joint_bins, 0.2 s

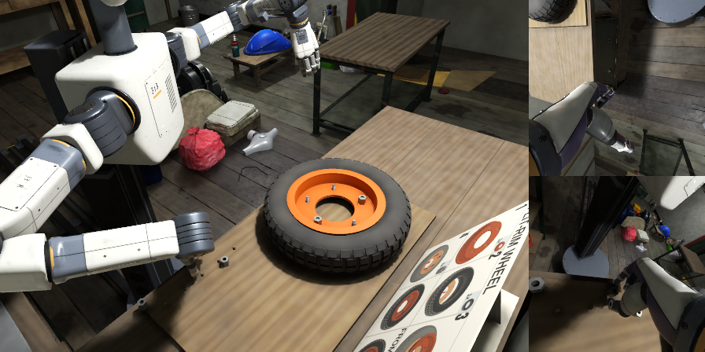R joints 101 97 -118 127 116 -77 -95, 258 -332 30, 0 0 -100, -48 88 0, 18, tips 14 24 124, 15 70 126, 6 44 74, -10 40 66, -21 39 60. L joints 91 69 -70 111 83 -108 -41, 461 408 226, 4 73 -69, -27 67 69, 96, tips 15 12 123, 21 -105 124, 4 -106 125, -13 -107 121, -28 -104 103. Torso joints 656. Base. Camera 543 -835 700, -15 77 -62, 99 14 -7

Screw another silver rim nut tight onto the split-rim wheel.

128 128 128 128 128 128 128 27 129 132 128 129 123 128 128 128 128 128 128 128 128 128 128 128 128 128 128 128 128 128 255 128 128 128 128 128 128 128 128 128 128 128 128 128 128 128 128 128 128 128
